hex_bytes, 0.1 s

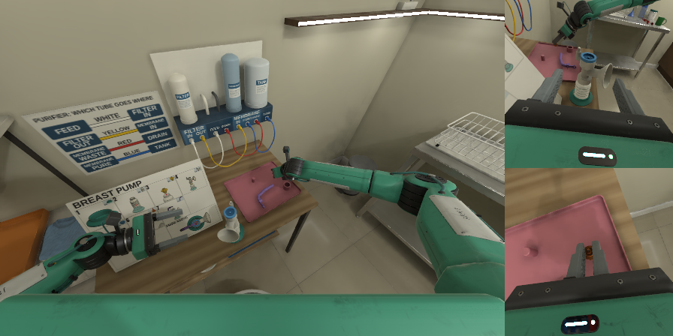R 127 656 585, -23 76 60, 93 0 36, 12. L -219 497 225, 88 21 42, 43 0 -90, 80. Base. Camera 1496, 0 73 68, 100 0 0

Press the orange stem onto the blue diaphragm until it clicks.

7F873A74681F7F37E3FF5800800800800800800467800800800
